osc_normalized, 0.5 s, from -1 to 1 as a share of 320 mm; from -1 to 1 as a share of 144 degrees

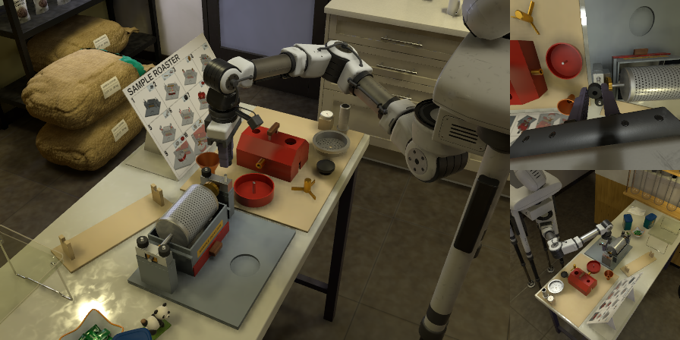R 682 191 193, 0 0 -100, -28 96 0, 24. Base. Camera 73 991 947, 43 -66 -62, -84 -55 0

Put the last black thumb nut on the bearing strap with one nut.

[0.003, 0.016, -0.071, 0.001, -0.002, 0.011, 1.00, 0.000, 0.000, 0.000]
